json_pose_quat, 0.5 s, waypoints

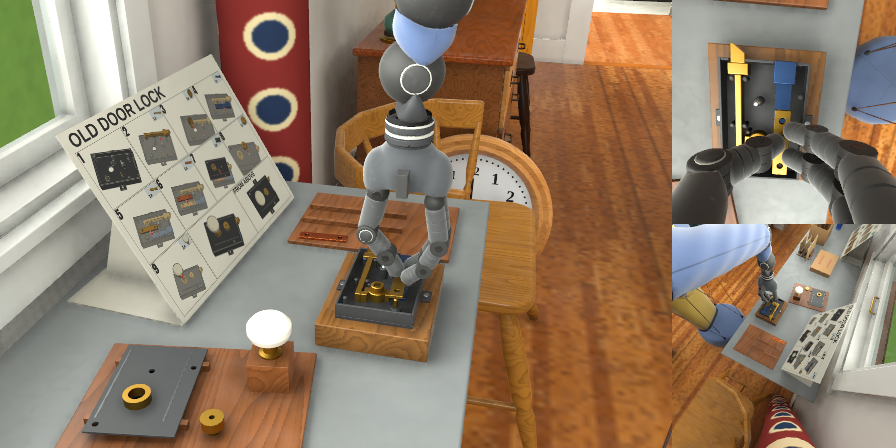R 637 -81 93, -1 1 -100, -96 27 1, 0, tips 0 -10 176, 15 9 178, -15 9 177. Base. Camera 760 705 580, -4 -88 -47, -100 4 0
{"arm": {"position": [0.637, -0.081, 0.093], "rotation": [0.002, 0.602, -0.798, -0.005], "gripper": 0.000, "thumb": [0.000, -0.010, 0.176], "index": [0.015, 0.009, 0.178], "middle": [-0.015, 0.009, 0.177]}, "base": [0.000, 0.000, 0.000]}

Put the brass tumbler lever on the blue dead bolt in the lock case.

{"arm": {"position": [0.637, -0.082, 0.083], "rotation": [0.000, 0.603, -0.798, -0.003], "thumb": [0.000, -0.006, 0.174], "index": [0.015, 0.005, 0.176], "middle": [-0.015, 0.006, 0.176]}, "base": [0.000, 0.000, -0.001]}
